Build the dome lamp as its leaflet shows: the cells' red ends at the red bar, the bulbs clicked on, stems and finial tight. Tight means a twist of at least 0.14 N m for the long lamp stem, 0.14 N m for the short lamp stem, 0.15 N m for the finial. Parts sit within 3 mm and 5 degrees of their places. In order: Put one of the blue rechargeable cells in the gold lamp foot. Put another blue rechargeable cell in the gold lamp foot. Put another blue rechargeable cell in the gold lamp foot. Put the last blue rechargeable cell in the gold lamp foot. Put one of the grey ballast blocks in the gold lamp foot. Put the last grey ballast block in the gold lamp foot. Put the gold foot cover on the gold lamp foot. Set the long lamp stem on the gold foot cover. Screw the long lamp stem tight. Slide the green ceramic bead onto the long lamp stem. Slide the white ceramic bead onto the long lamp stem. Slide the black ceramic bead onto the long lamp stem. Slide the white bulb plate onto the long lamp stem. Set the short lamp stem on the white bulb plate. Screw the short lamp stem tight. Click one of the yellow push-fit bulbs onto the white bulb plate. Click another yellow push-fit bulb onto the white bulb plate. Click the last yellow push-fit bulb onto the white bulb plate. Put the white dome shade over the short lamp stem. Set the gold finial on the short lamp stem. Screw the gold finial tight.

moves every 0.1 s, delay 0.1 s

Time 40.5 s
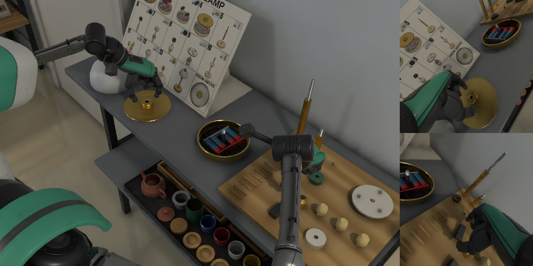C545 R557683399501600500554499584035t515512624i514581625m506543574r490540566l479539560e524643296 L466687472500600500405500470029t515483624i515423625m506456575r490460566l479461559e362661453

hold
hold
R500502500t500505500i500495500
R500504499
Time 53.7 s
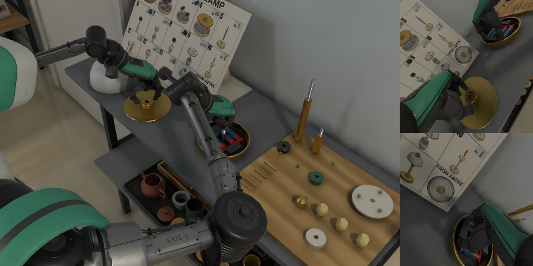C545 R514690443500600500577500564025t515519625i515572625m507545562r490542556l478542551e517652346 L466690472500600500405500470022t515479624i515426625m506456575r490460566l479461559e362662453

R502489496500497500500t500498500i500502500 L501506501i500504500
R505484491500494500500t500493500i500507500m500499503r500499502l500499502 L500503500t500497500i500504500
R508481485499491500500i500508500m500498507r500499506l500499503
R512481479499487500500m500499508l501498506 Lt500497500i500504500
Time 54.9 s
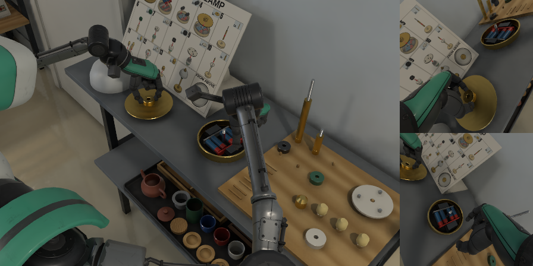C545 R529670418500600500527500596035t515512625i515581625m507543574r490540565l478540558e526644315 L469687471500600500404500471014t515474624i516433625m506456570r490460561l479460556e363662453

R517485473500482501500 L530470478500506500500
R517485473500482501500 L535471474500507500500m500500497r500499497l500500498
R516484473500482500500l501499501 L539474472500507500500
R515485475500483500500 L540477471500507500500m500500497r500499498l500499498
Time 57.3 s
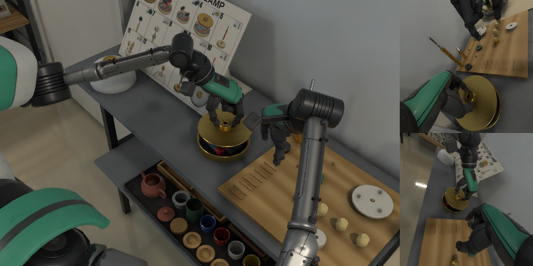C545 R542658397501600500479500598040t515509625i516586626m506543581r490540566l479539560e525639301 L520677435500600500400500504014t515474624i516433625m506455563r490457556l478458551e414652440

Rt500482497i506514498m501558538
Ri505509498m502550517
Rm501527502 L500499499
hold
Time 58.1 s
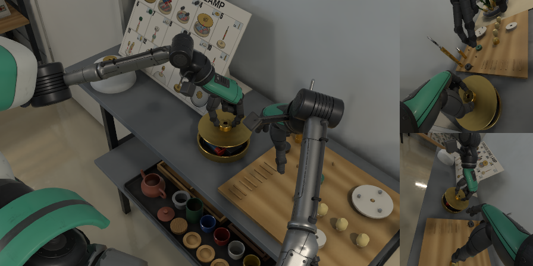C545 R542658397501600500479500598096t515488623i524606624m506606625r490540566l479539560e525639301 L520677435500600500400500504014t515474624i516433625m506455563r490457556l478458551e414652440

hold
hold
hold
hold
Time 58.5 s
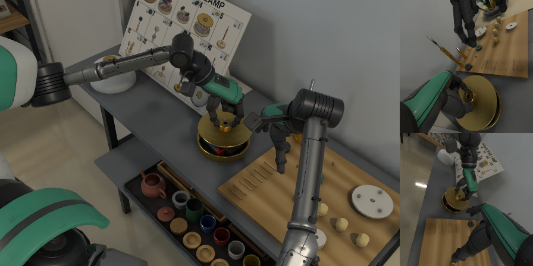C545 R542658397501600500479500598096t515488623i524606624m506606625r490540566l479539560e525639301 L520677435500600500400500504014t515474624i516433625m506455563r490457556l478458551e414652440

hold
hold
hold
Lt503480494
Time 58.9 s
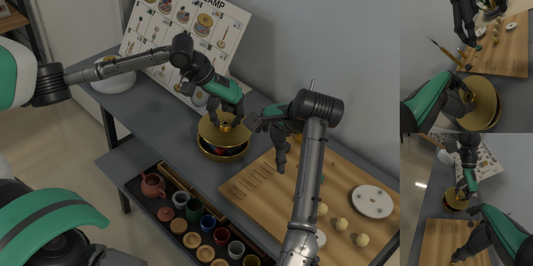C545 R542658397501600500479500598096t515488623i524606624m506606625r490540566l479539560e525639301 L520677435500600500400500504014t515474624i516433625m506455563r490457556l478458551e414652440

hold
hold
hold
hold
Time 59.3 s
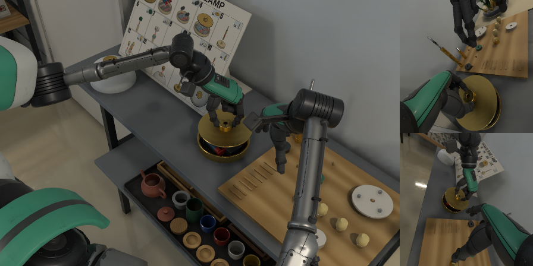C545 R542658397501600500479500598096t515488623i524606624m506606625r490540566l479539560e525639301 L520677435500600500400500504015t516474624i516433625m506455563r490457556l478458551e414652440

hold
hold
hold
hold
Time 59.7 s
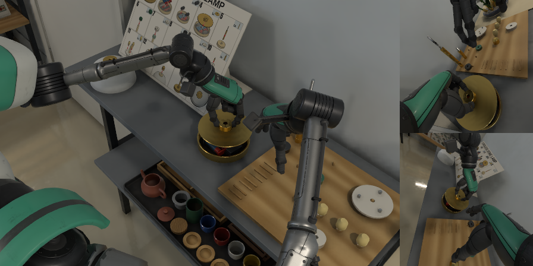C545 R542658397501600500479500598096t515488623i524606624m506606625r490540566l479539560e525639301 L520677435500600500400500504015t516474624i516433625m506455563r490457556l478458551e414652440

hold
hold
hold
hold
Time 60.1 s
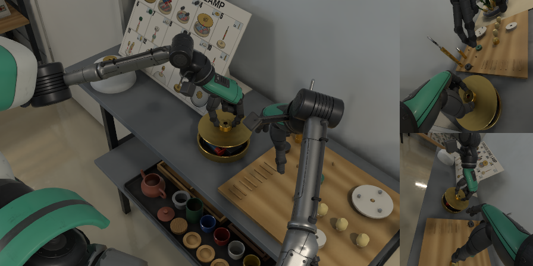C545 R542658397501600500479500598096t515488623i524606624m506606625r490540566l479539560e525639301 L520677435500600500400500504015t516474624i516433625m506455563r490457556l478458551e414652440

hold
hold
hold
hold
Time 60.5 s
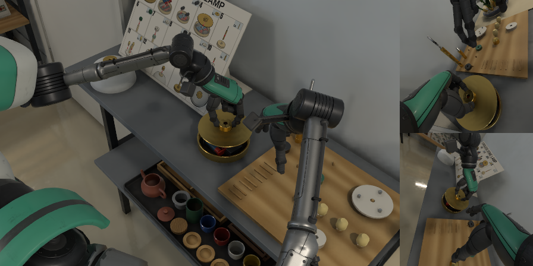C545 R542658397501600500479500598096t515488623i524606624m506606625r490540566l479539560e525639301 L520677435500600500400500504015t516474624i516433625m506455563r490457556l478458551e414652440

hold
hold
hold
hold
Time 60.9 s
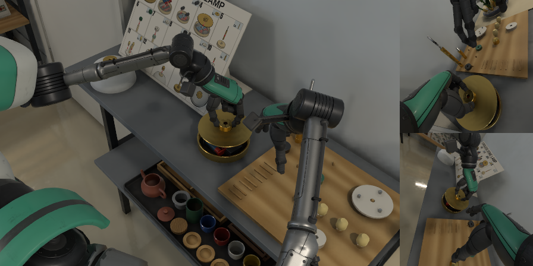C545 R542658397501600500479500598096t515488623i524606624m506606625r490540566l479539560e525639301 L520677435500600500400500504015t516474624i516433625m506455563r490457556l478458551e414652440

hold
hold
hold
hold
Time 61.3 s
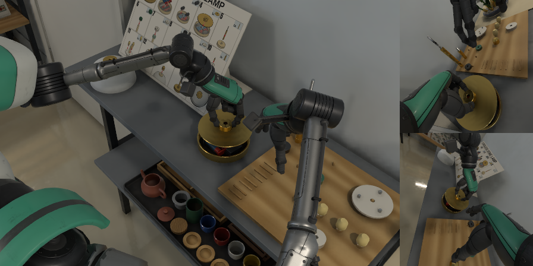C545 R542658397501600500479500598096t515488623i524606624m506606625r490540566l479539560e525639301 L520677435500600500400500504015t516474624i516433625m506455563r490457556l478458551e414652440

hold
hold
hold
hold
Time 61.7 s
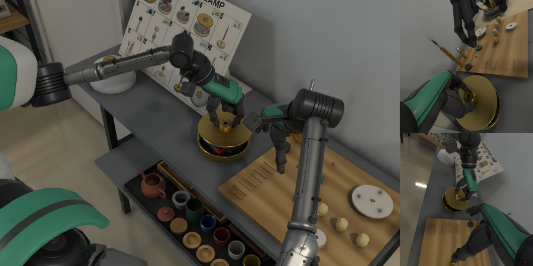C545 R542658397501600500479500598096t515488623i524606624m506606625r490540566l479539560e525639301 L520677435500600500400500504015t516474624i516433625m506455563r490457556l478458551e414652440

hold
hold
hold
hold
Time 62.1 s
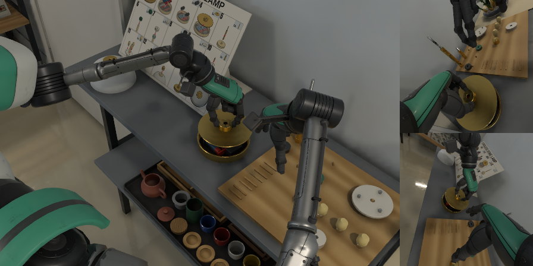C545 R542658397501600500479500598096t515488623i524606624m506606625r490540566l479539560e525639301 L520677435500600500400500504015t516474624i516433625m506455563r490457556l478458551e414652440

hold
hold
hold
hold
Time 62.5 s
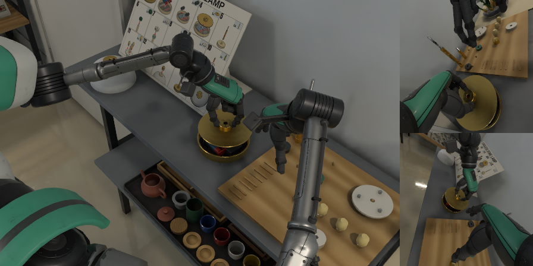C545 R542658397501600500479500598096t515488623i524606624m506606625r490540566l479539560e525639301 L520677435500600500400500504015t516474624i516433625m506455563r490457556l478458551e414652440

hold
hold
hold
hold
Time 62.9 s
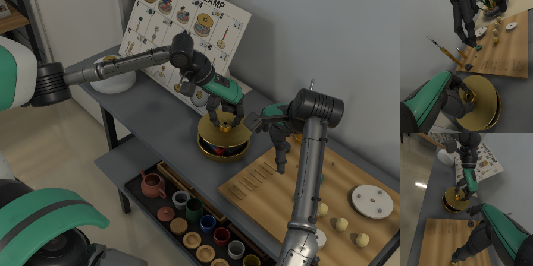C545 R542658397501600500479500598096t515488623i524606624m506606625r490540566l479539560e525639301 L520677435500600500400500504015t516474624i516433625m506455563r490457556l478458551e414652440

hold
hold
hold
hold
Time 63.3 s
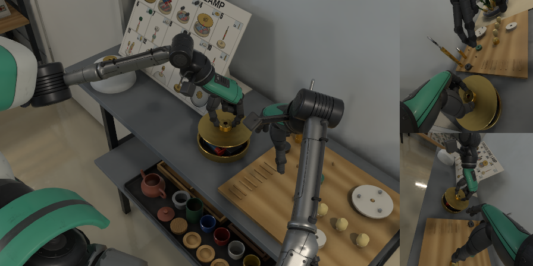C545 R542658397501600500479500598096t515488623i524606624m506606625r490540566l479539560e525639301 L520677435500600500400500504015t516474624i516433625m506455563r490457556l478458551e414652440

hold
hold
hold
hold
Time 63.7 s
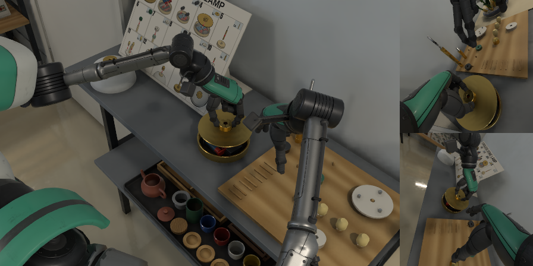C545 R542658397501600500479500598096t515488623i524606624m506606625r490540566l479539560e525639301 L520677435500600500400500504015t516474624i516433625m506455563r490457556l478458551e414652440

hold
hold
hold
hold
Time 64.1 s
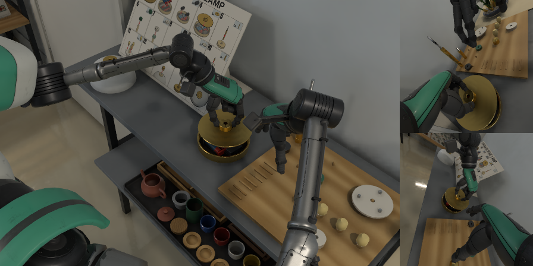C545 R542658397501600500479500598096t515488623i524606624m506606625r490540566l479539560e525639301 L520677435500600500400500504015t516474624i516433625m506455563r490457556l478458551e414652440

hold
hold
hold
hold
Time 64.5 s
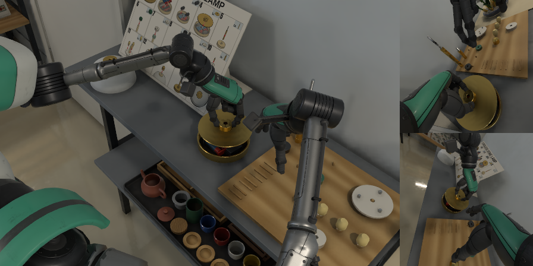C545 R542658397501600500479500598096t515488623i524606624m506606625r490540566l479539560e525639301 L520677435500600500400500504015t516474624i516433625m506455563r490457556l478458551e414652440

hold
hold
hold
hold
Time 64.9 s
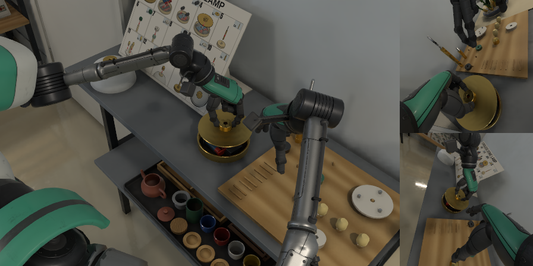C545 R542658397501600500479500598096t515488623i524606624m506606625r490540566l479539560e525639301 L520677435500600500400500504015t516474624i516433625m506455563r490457556l478458551e414652440

hold
hold
hold
hold
